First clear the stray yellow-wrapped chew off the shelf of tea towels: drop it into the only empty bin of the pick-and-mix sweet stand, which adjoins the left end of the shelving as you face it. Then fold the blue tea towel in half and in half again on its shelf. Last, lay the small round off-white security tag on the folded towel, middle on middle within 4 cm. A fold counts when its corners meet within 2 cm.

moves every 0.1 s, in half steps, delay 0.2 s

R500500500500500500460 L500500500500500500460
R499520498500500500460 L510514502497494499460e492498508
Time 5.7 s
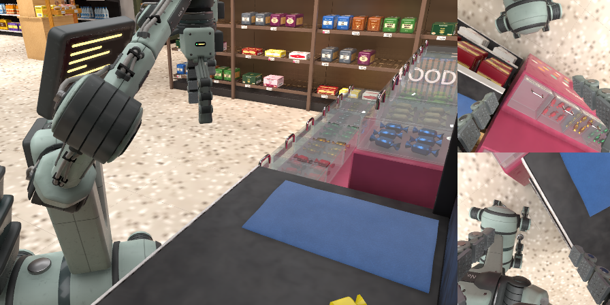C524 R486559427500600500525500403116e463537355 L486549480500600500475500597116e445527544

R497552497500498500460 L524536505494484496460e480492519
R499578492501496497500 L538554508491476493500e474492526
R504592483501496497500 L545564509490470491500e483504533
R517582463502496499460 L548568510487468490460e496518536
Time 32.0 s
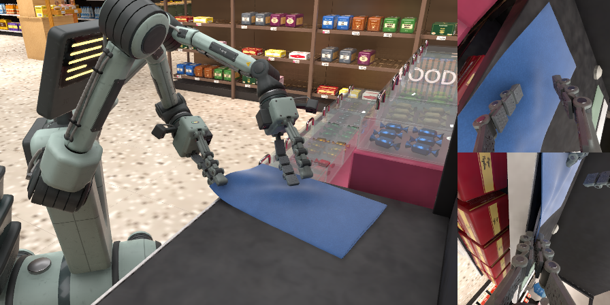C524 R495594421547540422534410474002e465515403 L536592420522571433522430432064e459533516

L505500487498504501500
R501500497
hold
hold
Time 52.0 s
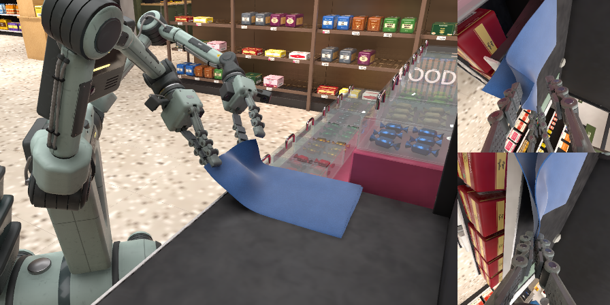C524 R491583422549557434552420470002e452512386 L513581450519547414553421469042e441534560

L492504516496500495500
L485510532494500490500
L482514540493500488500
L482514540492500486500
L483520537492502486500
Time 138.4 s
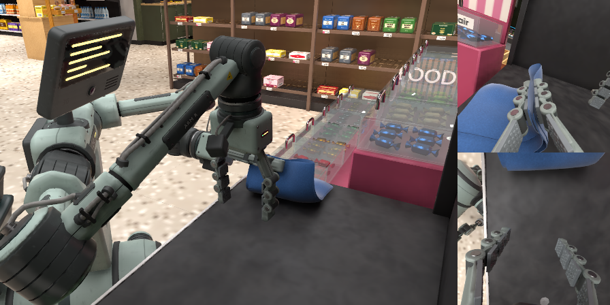C524 R507584386506600507579500439078e451568332 L524583418587504451462442428003e478584533

R501500502 L515512520473496522500
R509500511500496500500 L512514519473496522500
R518498523500492500500e518488512 L512512519474496520500
R522498527500492500500 L511512517475496519500
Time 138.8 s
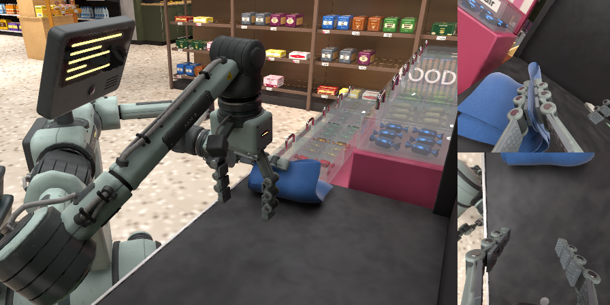C524 R508584386506600507579500439078e452567332 L527586422587508452475422442003e477593537

R524500527500492500500 L511512515478496520500
R523498525500492500500 L509510511479496517500
R522498526500492500500 L507512512481496517500
R522500527502492499500 L506510510482496514500
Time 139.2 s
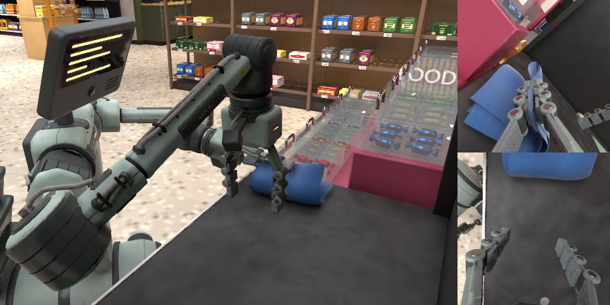C524 R513584392504600507583500445078e456563336 L530589426587513453491409459003e476600538

R522500527502492499500 L506508508486496512500
R522498526500492500500 L505508507488496512500
R518498523499492498500 L504506505489498509500
R512500514 L503504503492498506500
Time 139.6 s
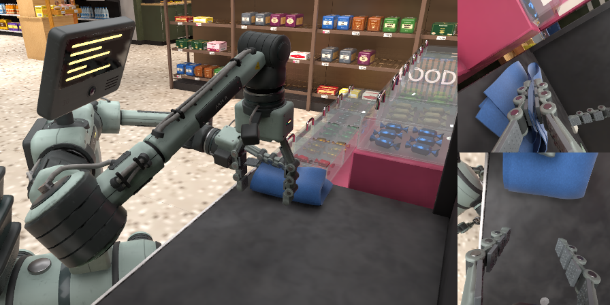C524 R517584398504600508586501450078e461559340 L531591428587516453500405469003e475604539

L503502503495498504500
hold
hold
hold
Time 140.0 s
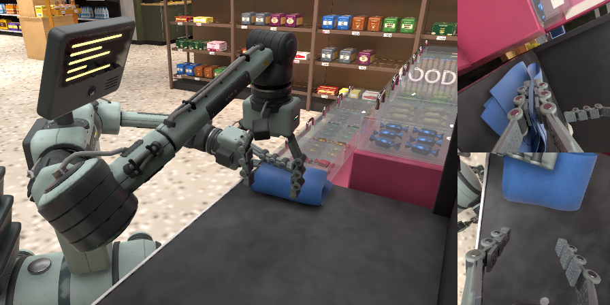C524 R520584400504600508588500452078e462558341 L532591429587517454505404474003e475606539

R506498504501512502462
R514498507499524503500
R517496510499532503500
R520496511498534501500e507476517
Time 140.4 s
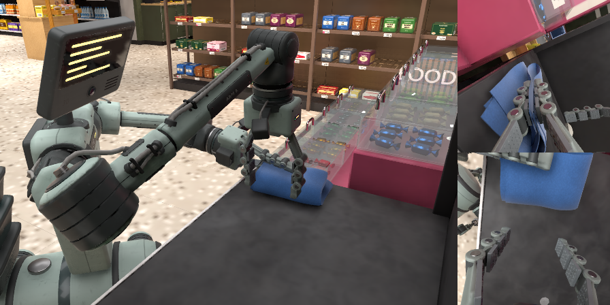C524 R522583401504600507581501442072e463556342 L532591429587517454505404474003e475606539

R520496511498536501500
R520494511498536501500
R522496510499536503500 L500502500
R522496512499538503500
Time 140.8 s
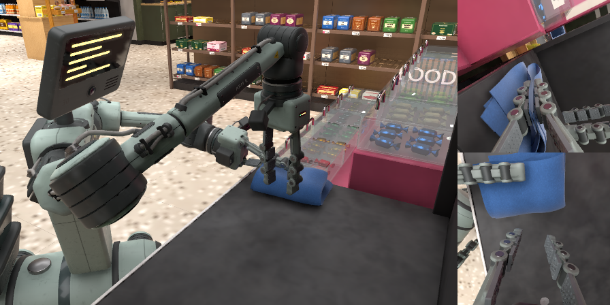C524 R525582403504600505565501424040e465552346 L532591429587517454505404474003e475606539

R521496513498538501500
R520496511496536502500
R520496511498536501500e510478524
R521496513498536501500e508478525
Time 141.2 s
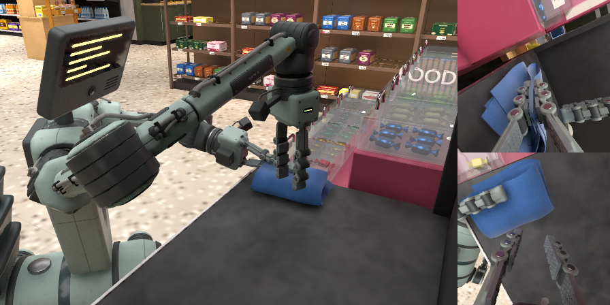C524 R530581406503600502541500409040e468548351 L531591429587517454505404474003e475606539

R520494511498536501500e511480526
R522496510499536503500
R522496512499536503500
R521496513498536501500
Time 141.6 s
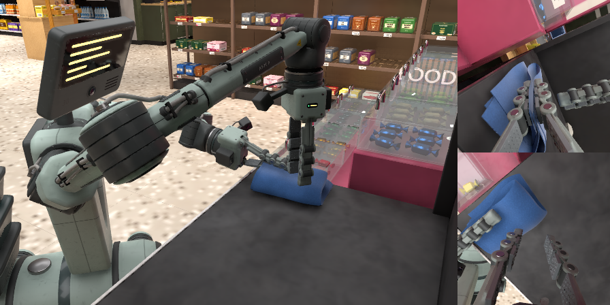C524 R535580409502600500514499401040e471544357 L532591429587517454505404474003e475606539

R520496511498536501500
R520496511498536501500
R520496511498538501500e510482528
R521496513498536501500
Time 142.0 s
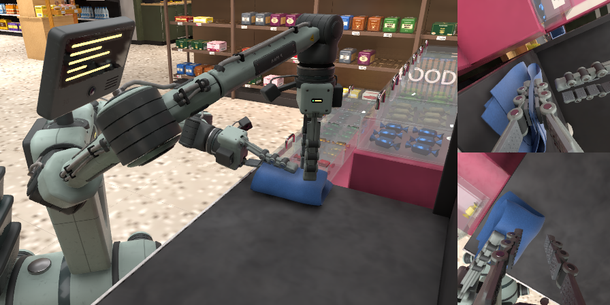C524 R540579412500600498482498402040e474541363 L532591429587517454505404474003e475606539

R521504513498530501500
R521518513501524502500
R519532514500514500500
R514542514
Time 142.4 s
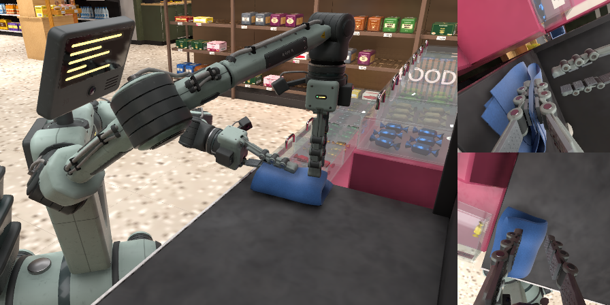C524 R544581414498600497463497407040e477539368 L532591429587517454505404474003e475606539

R512542512
R508538510
R505530507e504504500
R503526503e501502497
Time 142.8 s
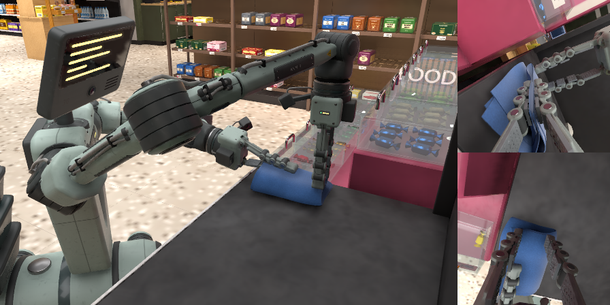C524 R546589417498600497461496408040e480542369 L532591429587517454505404474003e475606539

R501518502
hold
hold
R501512497
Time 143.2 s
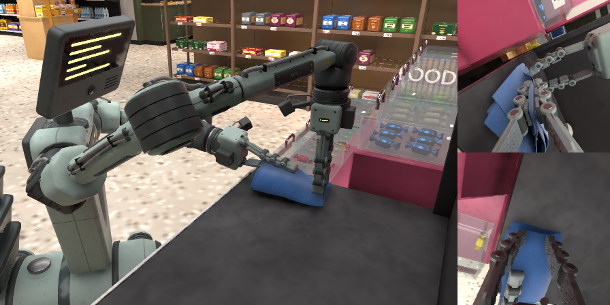C524 R547591418499600497461497408039e480542369 L531591429587517454505404474003e475606539

hold
hold
R501510497 L498498501504502498519
R501508497 L498496501507502497500
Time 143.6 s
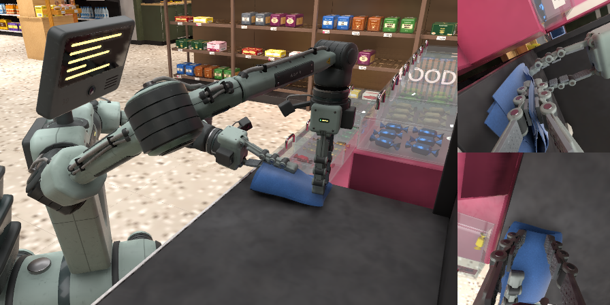C524 R547591418499600497461497408039e480542369 L531591429587517454505404474003e475606539

L498496501
L498496501
hold
L503498503
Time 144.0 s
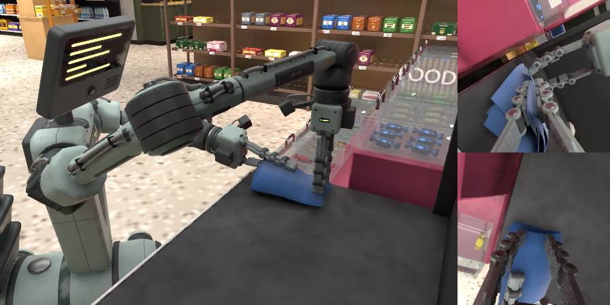C524 R547591417498600497461497408039e480542369 L531590429587517453503404471021e475604539

L507500506506500498500
L508502510511502495500
L511502515513502495500
L513500521510502494500
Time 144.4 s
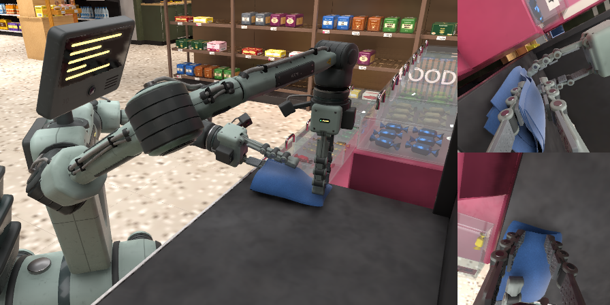C524 R547591417498600497461497408039e480542369 L532590430587517454501406467022e475603540

L515502524
L516502528502500499500
L517500525
L516500522
